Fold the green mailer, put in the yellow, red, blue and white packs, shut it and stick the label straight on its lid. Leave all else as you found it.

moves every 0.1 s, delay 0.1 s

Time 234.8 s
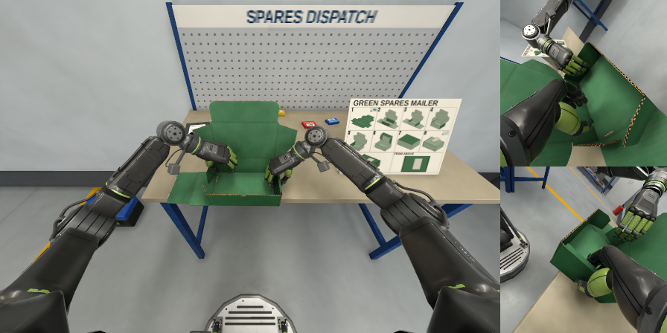C545 R526624351497600499401497487013t516534624i521563625m504561625r488558622l473560609e591587296 L474611358509595529401506511035t515478624i521428625m504428625r487428622l473426610e406591293 E500545

Rt499500500 L489495502507518501500
L482491505505514501500
Ri500499500 L468485511502507501500
L468491511501502500500t500495499i500501500m500501500r500502500l500503500
Rt500501500 L484510505t501484497i500507499m500504499
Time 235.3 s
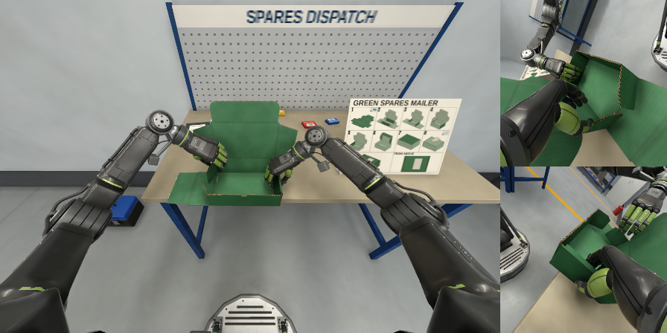C545 R526624351497600499401497487014t515533624i521563625m504561625r488557622l473559609e591587296 L462607362516593534406503534035t515478624i521428625m504428625r487428622l473426610e404586294 E500545

L497525500t500493499i500502500m500501500
L501528499t501484496i500508499m500504499
L501521499t499508502i500498501m500500501
L501509499
hold
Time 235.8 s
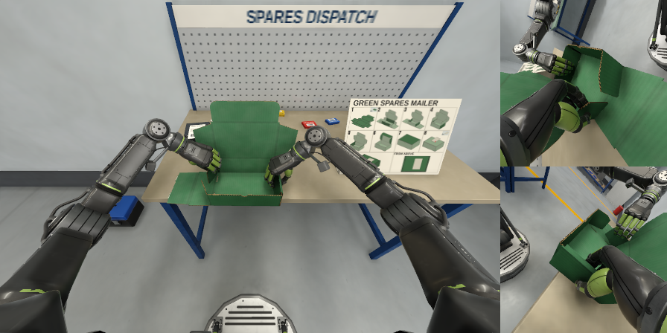C545 R526624351497600499401497487014t515533624i521563625m504561625r488557622l473559609e591587296 L460618363516593534406504534020t515467623i521433625m504431625r487430621l473428610e404591292 E500545

Li500499500
Lt500494500i500505500m500505500r500505500l500505500
Ri500499500 Lt501494500
Rt500501500i500499500 Lt500494500i500505500m500506500r500505500l500505500
Ri500499500 Lt500495500i500506500m500506500r500505500l500506500
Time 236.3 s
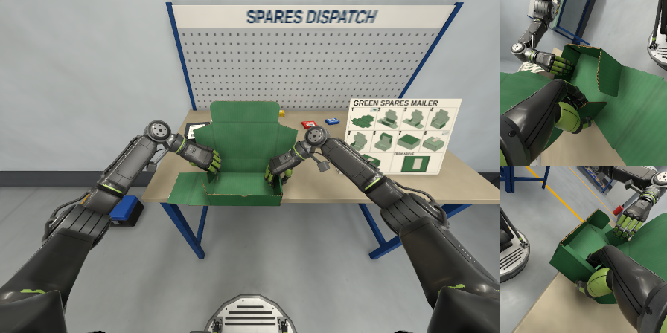C545 R526624351497600499401497487014t515533624i521563625m504561625r488557622l473559609e591587296 L460618363516593534406503534020t515470625i521435626m504435626r487434622l472433610e404591292 E500545

Lt500495500i500506500m500506500r500505500l500506500
Lt500495500i500506500m500506500r500505500l500506500
Lt500495500i500506500m500506500r500505500l500506500
Lt500495500i500506500m500506500r500505500l500506500
Lt500495500i500506500m500506500r500505500l500506500
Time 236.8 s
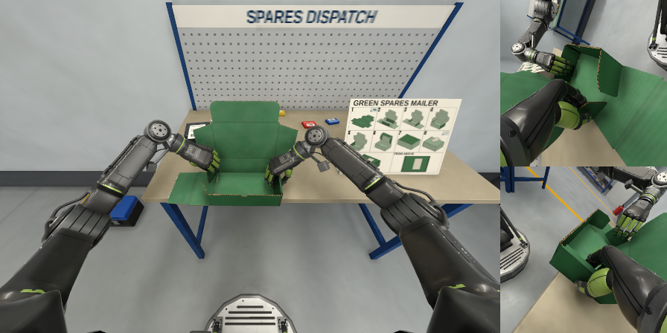C545 R526624351497600499401497487014t515533625i521563625m504561625r488557622l473559609e591587296 L460618363516593534406503534006t515464625i521442626m504443626r487440622l472440610e404591292 E500545

Lt500494500i500505500m500505500r500505500l500505499
Lt502483493i499509496m500505497r500508500l500505499
Lt504467482i499517491m501509494
L500500499t507456470i498523486m501513491r501507497
Ri500500499 Lt507458473r502509496
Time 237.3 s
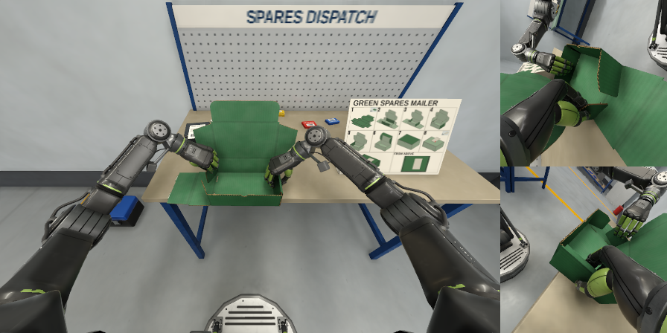C545 R526624351497600499401497487014t515533625i521563625m504561625r488557622l473559609e591587297 L460618363516593534406503534000t515460624i520447626m504447626r487447623l472449609e404591292 E500545

L499499498501500500500i499526487m502514493l500502500
Rt499496500i500501500m500503500r500509500l500507500 L499500496504500500500t506460474i498527486r502507497
Ri500501501m500504500r500510499 L499501495506500500500
Rm500504500l500507500 L499503495506500500500
Rm500501500r500502500 L500504496505499500500
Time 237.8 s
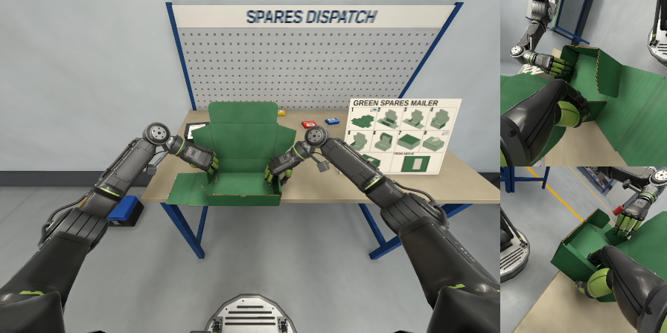C545 R526624351497600499401497487019t515531625i521565625m504564625r487564622l473564610e591587296 L460618362516591538406502535000t516458624i521446626m503447625r488449622l472451609e403592290 E500545

Rr500499500 L500504496505499500500
Rr500498500 L499504497505500500500
Ri500498499
Ri500497499r500499500
hold
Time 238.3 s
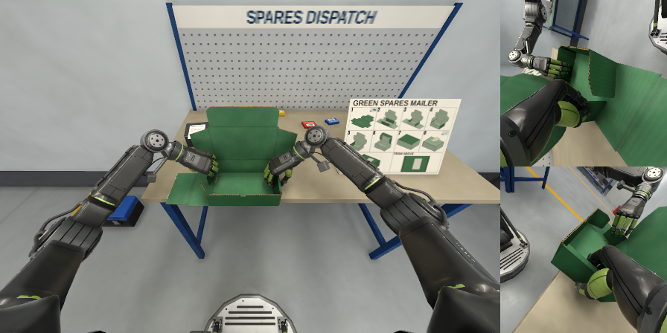C545 R526624351497600499401497487021t515529625i521566626m504565625r487566621l473567609e591587297 L460620361516587546406499535000t516458623i521446626m503447625r488449622l472451609e400594286 E500545

hold
Rt500506500i500499500m500495500r500495500l500494500
R501499499 Lt504460475
R502499499m500498500r500495500l500494500
Rt500505500m500501500r500495500l500494500
Rt500505500r500495500l500494500
Rt500505500r500500499l500494500
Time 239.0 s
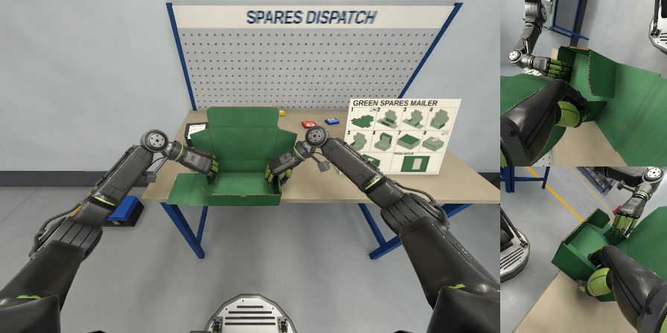C545 R526624351497600499401497487014t515536625i521565626m504563626r487560622l473560610e591587297 L460620361516587546406499535000t516458624i521446626m503447625r488449622l472451609e400594286 E500545

Rt500505500r500501499l500495500
Rt501508497i500495499m500497499r500498499l500504499
Rt503525488i499485495m500492497
Rt506539476i499477491m501488495r501495498
Rt506540474i499476490m501488495r501494498l500501500
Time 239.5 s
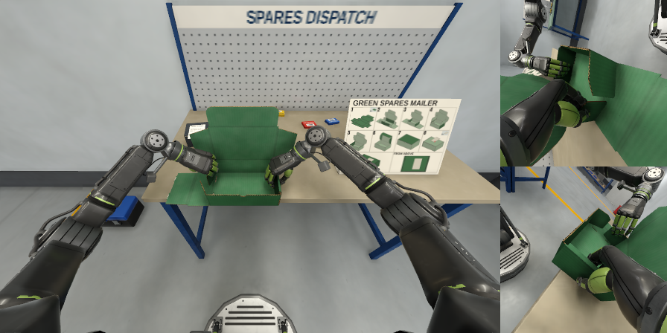C545 R526624351497600499401497487005t515542624i521563625m504561625r487559621l473558609e591587297 L460620361516587546406499535000t516458624i521446626m503448625r488449622l472451609e400594286 E500545

Rt506538475r501493498l500499500
Rm500488495r501494498
Rr501494498l500498500
R500499500r501493497 L500501500
R500499505e497495504 L500501505
R500499509 L500502510t502469484i498521490m501510495r500505497
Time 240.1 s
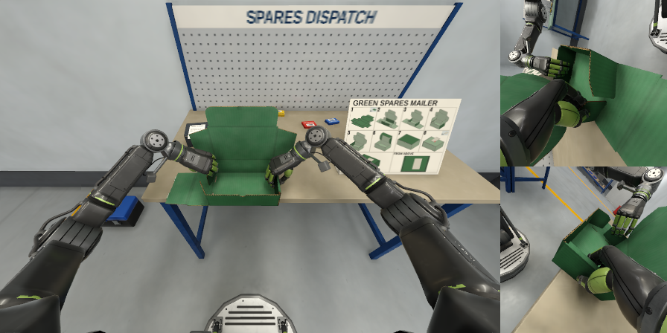C545 R526624351497600499401496487003t516544623i522562625m504560625r488558621l473558609e591587297 L460620361516587546406499535000t516458624i521446626m503448625r488449622l472451609e400594286 E500545

R500499507 L500502508t500489496i499507497m501503498r500502499
Lt500501500i500499500m500499500r500499500l500499500
Rt504537476i497476489 Lt500503500i499497500m500497500r500496500l500496500
Lt500504499i500495500m500495500r500495500l499495500
L501501499t500516499i500484499m500482500r500483500l499481501
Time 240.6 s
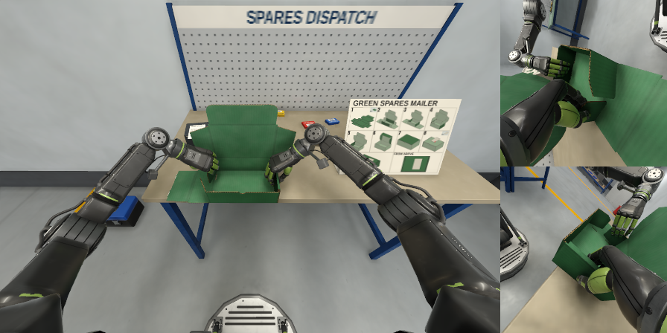C545 R526624354497600499401496487003t516544623i522562625m504560625r488558621l473558609e590586298 L460620364516587546406499535000t516461624i521444626m503446625r488448622l472450609e402594288 E500545

Lt499520500i500482500m501484500r501487500l500479501
Lt499515501i500488500m501487500r500490500
Lt499506501r500492500l501491499
hold
Li500501500
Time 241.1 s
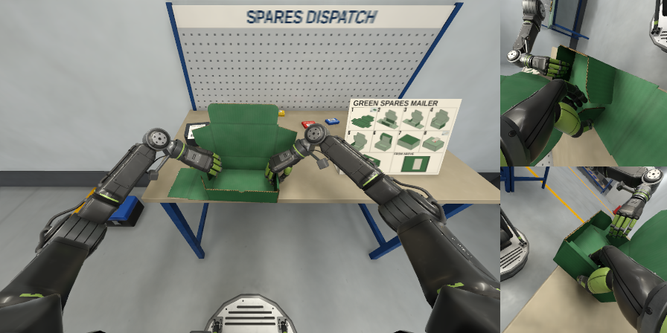C545 R526624354497600499401497487003t516544623i520562625m504560625r488557621l473558609e590586298 L460621364516587546406499535036t515479624i521427626m504428625r488430622l472427609e402594288 E500545

hold
hold
Rt504536477m501489494
L500495499
L500476499
L503459498500499499500t500505500i500494500m500495500r500495500l500494500
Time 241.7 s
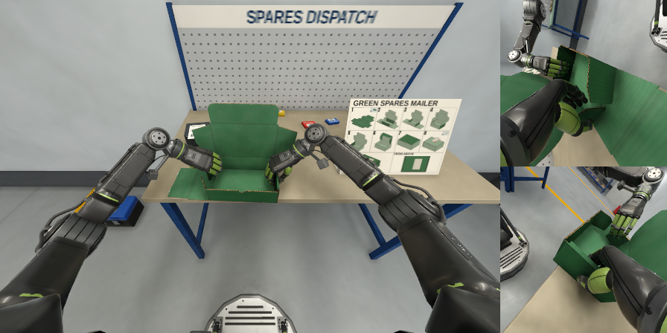C545 R526624354497600499401497487003t516544623i520562625m504560624r488557621l473558609e590586298 L460619364516588546406499535035t515479624i521428626m504428625r488427622l472426609e402594288 E500545

L516464490499494497500t500506500i500493500m500494500r500494500
L530479482498488494500
L538489478498485492500e500510493
L541491476499484491500
L542492476498484491500
